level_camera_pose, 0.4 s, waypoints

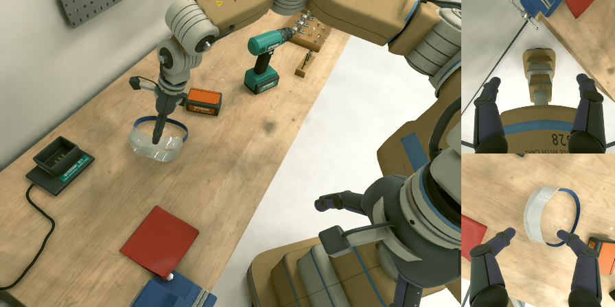R -135 577 475, -28 96 2, 8 1 100, 71, tips 0 -47 146, 0 41 146. L 172 333 83, 0 100 0, -27 0 96, 126, tips 0 75 146, 0 -74 147. Camera 709, 7 82 56, 100 -9 0
R466644369472596502508501600071t500500500i500500500 L543583271500600500473500596126t500500500i500500500

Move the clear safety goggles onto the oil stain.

R464644368471596502508500600075t500501500i500505500
